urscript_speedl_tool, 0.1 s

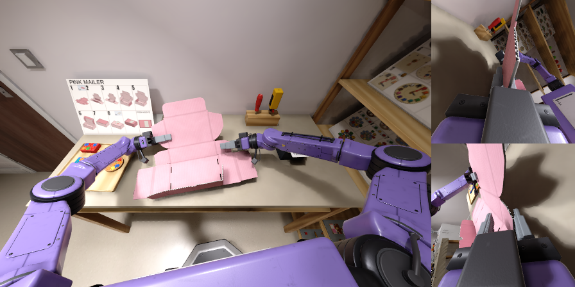R 44 534 438, -90 40 18, 40 60 69, 45. L -225 514 472, 98 -8 20, 9 -72 -69, 7. Base. Camera 618, 0 77 64, 100 0 0

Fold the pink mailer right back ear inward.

speedl(in_tool([-0.009, -0.012, 0.020, -0.23, -0.05, 0.12]), a=5) # right
rq_move(133) # right
speedl(in_tool([-0.015, -0.012, 0.008, 0.06, -0.06, 0.02]), a=5) # left
rq_move(254) # left
set_base([0.000, 0.000, 0.00])
